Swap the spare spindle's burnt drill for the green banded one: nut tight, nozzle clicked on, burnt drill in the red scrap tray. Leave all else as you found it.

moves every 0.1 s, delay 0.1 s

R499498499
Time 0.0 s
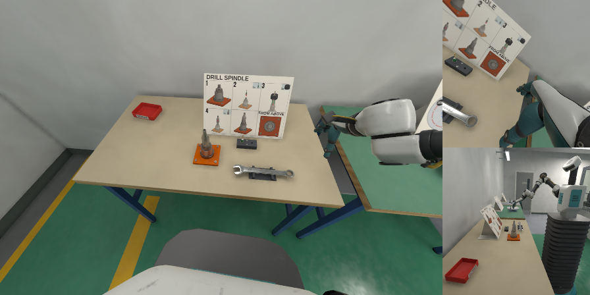C551 R587605343500600500514500599096t515488623i521606624m504606625r487607622l472604602e608508259

hold
Ri501500500r500489501l500498501
R498499500i502500500m501500500r500458494l502476507
Rm502500500r502436467l506446496
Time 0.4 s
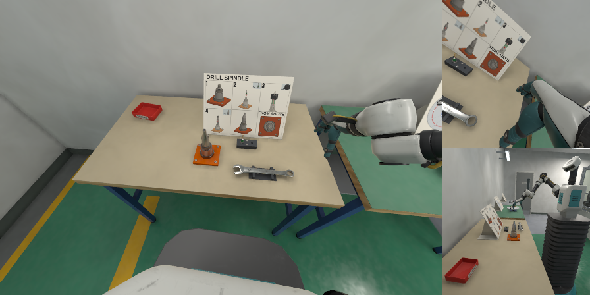C551 R587605343500600500514500599096t515488623i522605624m504606625r487600622l472603603e608508259

Rm502500500r503447447l507438468
Ri501500500r502475453l504461454
Rr501496475l501488464
Rl501500483
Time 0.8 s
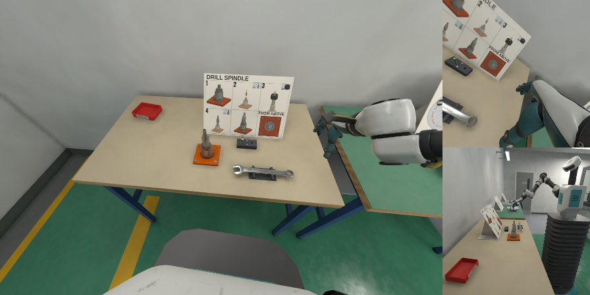C551 R587605343500600500514500599096t515488623i523605624m506606625r490540571l478538570e608507259

Rr500501497l501500495
R499498499l501500496
R501497500501501500500l500500498
R505494501502502500500
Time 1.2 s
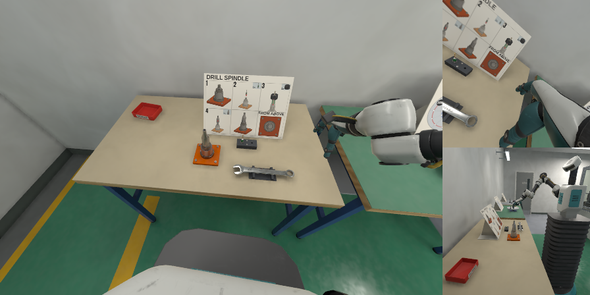C551 R587605343500600500514500599096t515488623i524605624m506606625r490540566l479539560e608507259

R509491502503502500500
R513489502504503500500
R517486503505505500500
R521484503505506499500
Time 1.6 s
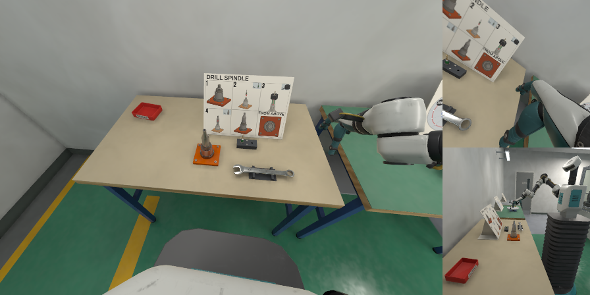C551 R591602344500600504518496598096t515488623i524605624m506606625r490541566l478539560e610509255

R525482503506507500500
R528482501506508500500
R530483500507509501500
R531483498507509501500
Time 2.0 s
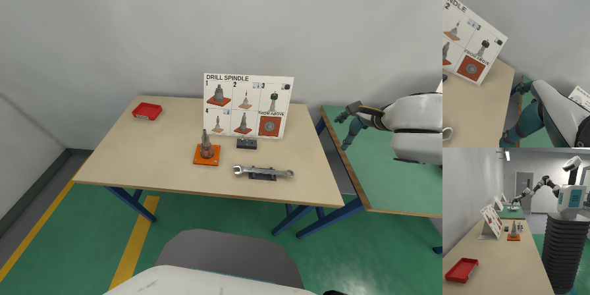C551 R602596346500599512527488595096t515488623i524605624m506606625r490541566l478539560e615514247

R532485496507509502500
R532487495506510503500
R531490494505510504500
R528493493504510505500
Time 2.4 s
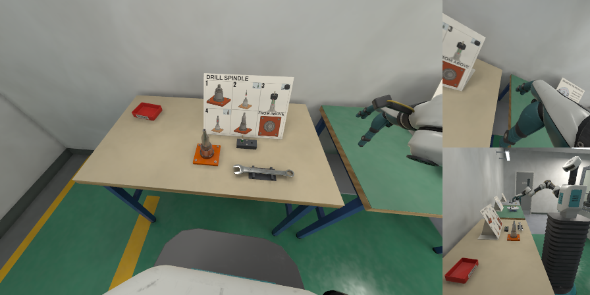C551 R615591345499598521540481590096t515488623i524605624m506606625r490541566l478539560e622526236

R525497492504509505500
R521501493503508506500
R516506494503506508500
R511509496502505509500
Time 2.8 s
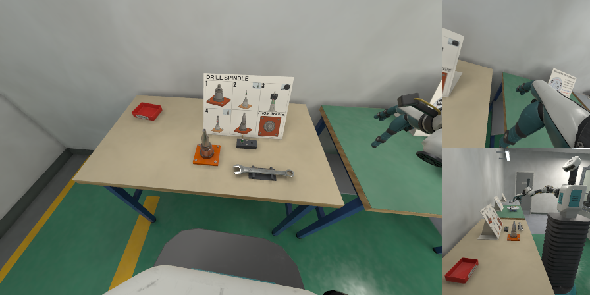C550 R625590342493596526552481583096t515488623i524605624m506606625r490541566l478539560e625543228

R505512498501503510500e497557496
R499513500500502510500e494554502
R491514504501500511500e491554507
R486514507501498511500
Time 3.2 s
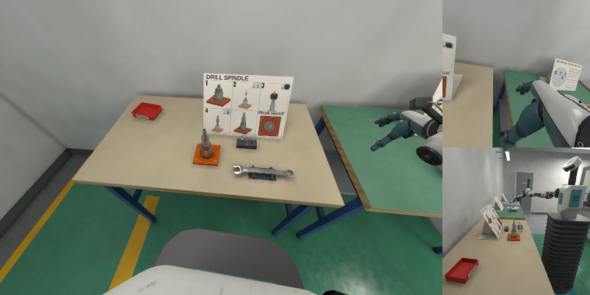C551 R626595341481594528557487581096t515488623i524605624m506606625r490541566l478539560e625564227

R481513509500496511500
R477512511500494511500
R473509513501493510500
R471507514501492509500
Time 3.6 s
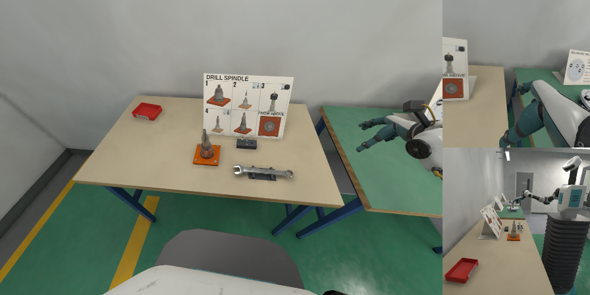C551 R618601345465590527553495584096t515488623i524605624m506606625r490541566l478539560e619583232

R470505514501492509500
R469503514501492508500
R469500513502492507500
R471498511502492506500
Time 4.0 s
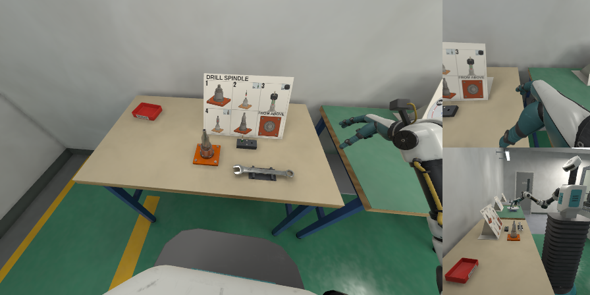C551 R606603350452584524544500590096t515488623i524605624m506606625r490541566l478539560e612596242

R474497510501492505500
R477497509501493504500
R480497507501494503500
R484497505501495503500
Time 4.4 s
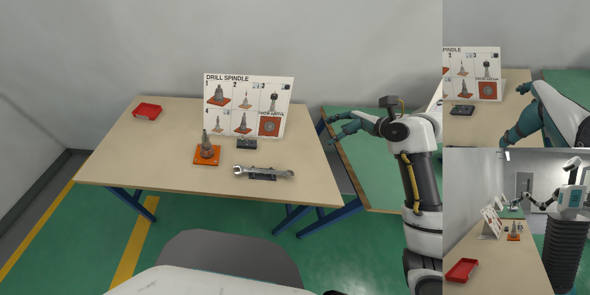C551 R596603354444580520535501594096t515488623i524605624m506606625r490541566l478539560e606602250

R489496503501497502500
R494497501
hold
hold
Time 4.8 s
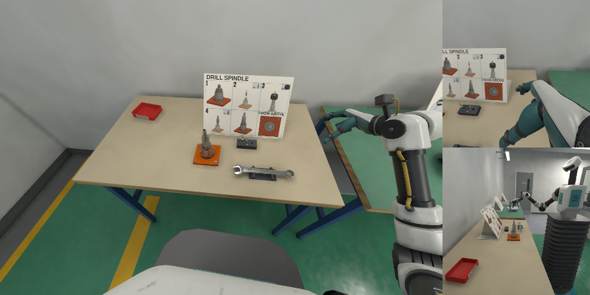C551 R593602355441579519531500595096t515488623i524605624m506606625r490541566l478539560e603604253

hold
hold
R498498499
R497497499
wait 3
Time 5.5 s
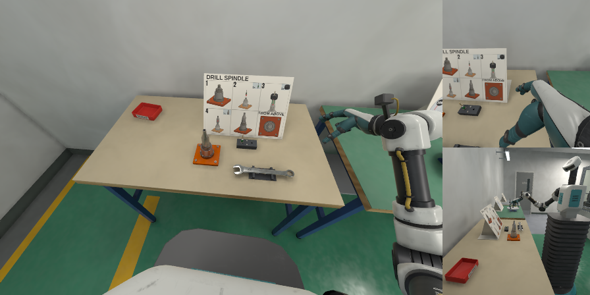C551 R592602355442579519531500595096t515488623i524605624m506606625r490541566l478539560e603604253

B500502500
R499498499 B499508502
B497517504
B495528507
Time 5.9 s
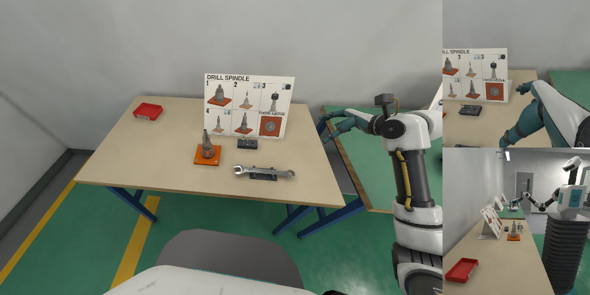C551 R592602355441579519531501595096t515488623i524605624m506606625r490541566l478539560e603604252

B493538509
B492546510
B491552512
B490557513
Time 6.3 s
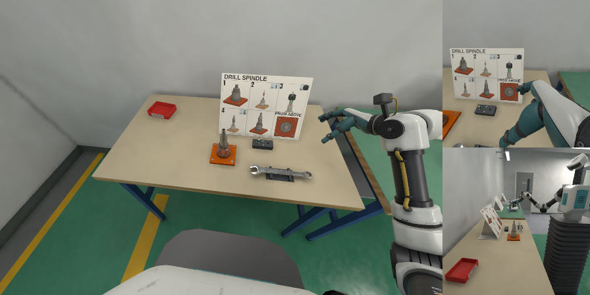C551 R591601355442579519531500595096t515488623i524605624m506606625r490541566l478539560e605604253

B489560514
B489561514
B490559514
B491554513
